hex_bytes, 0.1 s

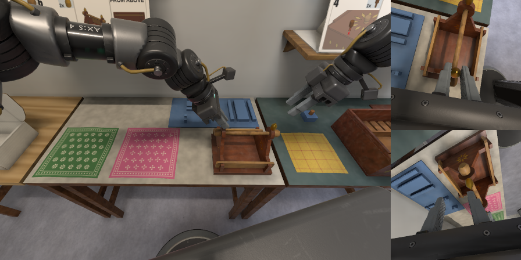R 290 314 355, -41 91 11, -27 0 -96, 40. L 90 360 335, 57 82 -1, -1 0 -100, 17. Base. Head -15 50. Camera 548, 0 77 64, 100 0 0

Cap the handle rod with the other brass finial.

800800800800800800A327F57FD812800800800EEC800800800800800
